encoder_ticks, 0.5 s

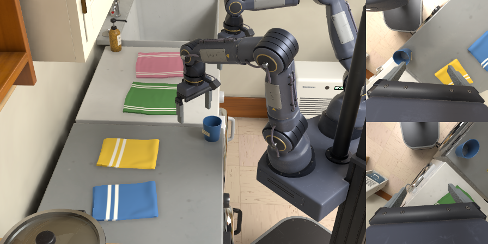R joints -31 39 15 74 -24 83 50, 443 51 215, 0 0 -100, 0 100 0, 110. L joints 11 -3 1 112 -21 69 -3, 334 332 174, 0 0 -100, 0 100 0, 110. Torso joints 492. Camera -645 1219 1117, 61 -52 -60, -66 -75 -1
1698,2494,2223,2892,1774,2994,2620,110,2176,2014,2055,3320,1807,2831,2009,110,492

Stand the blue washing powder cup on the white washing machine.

1698,2494,2223,2893,1774,2993,2620,110,2079,2114,2147,3410,1771,2722,2268,100,492
